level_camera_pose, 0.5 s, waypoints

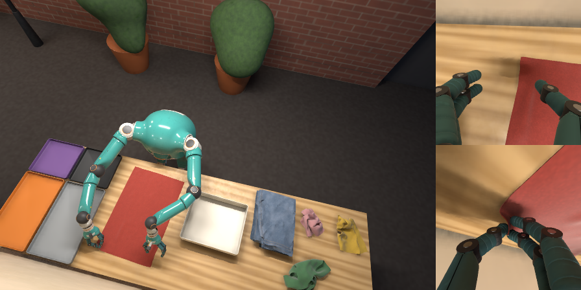R -665 1655 173, 19 82 -54, 90 8 43, 0, tips 0 -8 147, 12 11 148, -12 5 148. L -294 1587 128, 2 82 -58, -98 12 15, 79, tips 0 49 146, 12 -47 147, -12 -47 147. Base. Camera 2483, 5 87 48, 100 -5 0
R334914293519582446590508543000t500500500i500500500m500500500 L427897282502582442402512515079t500500500i500500500m500500500 B500500500

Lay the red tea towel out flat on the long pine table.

R334914293518582446590508543013t500488498i500509498m500513498 Li500500501 B499500500
